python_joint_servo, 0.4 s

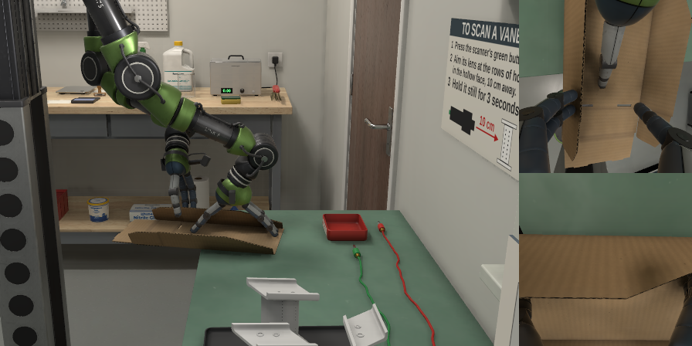R joints -5 16 47 10 -101 13, 438 -169 817, 1 0 -100, 99 -17 1, 126, tips 0 -104 126, 12 103 128, -12 103 128. L joints -46 -5 81 54 -50 90, 311 -139 884, 10 -26 -96, -28 -93 22, 81, tips 0 49 145, 12 -47 146, -12 -50 146. Torso joints 837. Base. Camera 345 -1570 1397, 11 95 -28, 99 -11 0
right.servo_j([-0.089, 0.282, 0.815, 0.173, -1.770, 0.232])
right.gripper.move(0.126)
right.move_thumb(0.000, -0.104, 0.126)
right.move_index(0.012, 0.103, 0.128)
right.move_middle(-0.012, 0.103, 0.128)
left.servo_j([-0.805, -0.086, 1.412, 0.945, -0.881, 1.578])
left.gripper.move(0.081)
left.move_thumb(0.000, 0.049, 0.145)
left.move_index(0.012, -0.047, 0.146)
left.move_middle(-0.012, -0.050, 0.146)
torso.move(0.837)
base.move(0.000, 0.000, 0.000)

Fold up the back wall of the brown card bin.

right.servo_j([-0.089, 0.298, 0.757, 0.171, -1.731, 0.229])
right.move_thumb(0.000, -0.098, 0.130)
right.move_index(0.012, 0.098, 0.131)
right.move_middle(-0.012, 0.097, 0.132)
left.servo_j([-0.828, -0.068, 1.391, 0.933, -0.862, 1.596])
left.gripper.move(0.064)
left.move_index(0.012, -0.042, 0.147)
left.move_middle(-0.012, -0.041, 0.147)
torso.move(0.836)
